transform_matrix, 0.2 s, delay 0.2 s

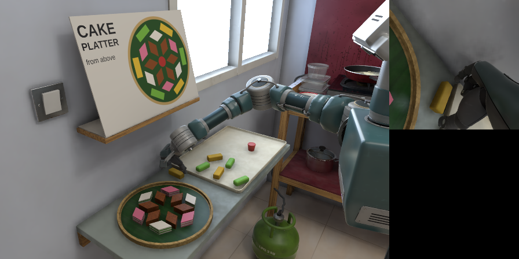R 645 -237 44, -14 -40 -91, 94 -33 0, 52, tips 15 1 124, 15 92 126, 6 44 74, -10 40 66, -21 39 59. Base. Camera 238 673 666, 31 -85 -42, -94 -34 1
matrix: 0.298 0.944 -0.141 0.645 0.856 -0.330 -0.397 -0.237 -0.422 -0.002 -0.907 0.044; gripper: 0.052; thumb: 0.015 0.001 0.124; index: 0.015 0.092 0.126; middle: 0.006 0.044 0.074; ring: -0.010 0.040 0.066; little: -0.021 0.039 0.059
base: 0.000 0.000 0.000

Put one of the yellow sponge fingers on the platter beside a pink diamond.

matrix: 0.297 0.944 -0.140 0.645 0.857 -0.329 -0.397 -0.234 -0.421 -0.002 -0.907 0.023; gripper: 0.051; index: 0.015 0.093 0.126; middle: 0.006 0.044 0.073
